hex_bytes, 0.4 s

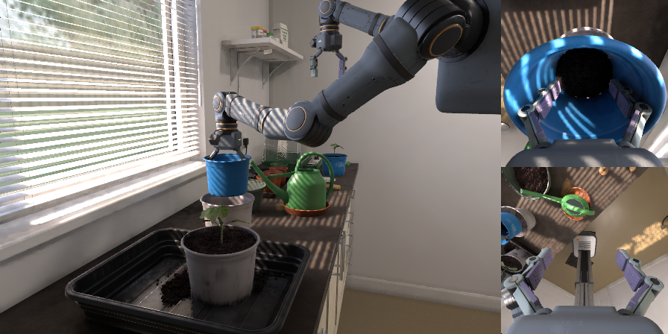R 276 -73 1263, 0 100 0, 90 0 43, 106. L -72 238 1049, 0 100 0, -94 0 34, 91. Camera 425, 0 19 98, 100 1 0

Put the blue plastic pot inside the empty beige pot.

8008008008008008000017FF7FF84B80080080014C
